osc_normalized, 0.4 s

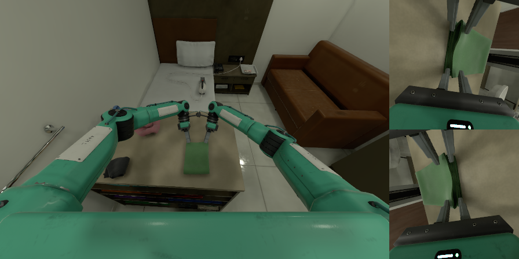R 599 -71 839, -58 26 -77, 79 -4 -61, 22. L 599 37 841, -62 -18 -77, -78 4 62, 22. Base. Head 0 50. Camera 135 -1 1504, 64 0 -77, 0 -100 0

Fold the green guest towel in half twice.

[0.093, -0.002, 0.056, -0.012, -0.171, 0.000, 0.33, 0.097, -0.007, 0.060, -0.014, -0.170, -0.002, 0.33, 0.000, 0.000, 0.000, 0.000, 0.000]
